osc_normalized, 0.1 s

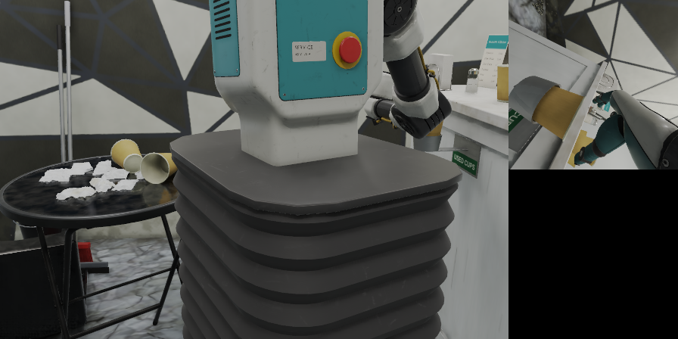R 431 -763 911, -40 -88 -26, 91 -42 0, 96, tips 16 -11 123, 24 105 125, 6 105 126, -10 41 65, -22 39 59. Base. Camera -576 343 1119, 86 -43 -29, -45 -89 -1

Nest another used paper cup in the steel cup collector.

[0.002, 0.000, 0.005, 0.000, 0.000, 0.000, -1.00, 0.000, 0.000, 0.000, 0.000, 0.000, 0.000, 0.000, 0.000, 0.000, 0.000, 0.000, 0.000, 0.000, 0.000, 0.000, 0.000, 0.000, 0.000]
